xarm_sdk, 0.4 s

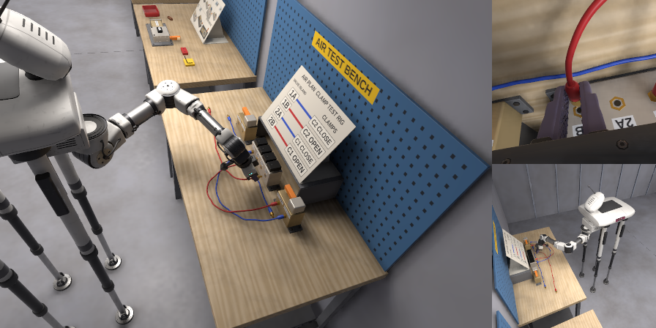R 805 -187 917, 48 -5 -88, 11 99 0, 14. Base. Camera 298 -894 1880, 38 59 -72, 89 -44 11
arm.set_servo_cartesian([804.5, -186.9, 916.7, 179.8, 28.6, 173.3])
arm.set_gripper_position(112)
base.move(0.0, 0.0, 0.0)

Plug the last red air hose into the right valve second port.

arm.set_servo_cartesian([819.8, -189.8, 917.6, 179.9, 28.8, 173.4])
arm.set_gripper_position(0)
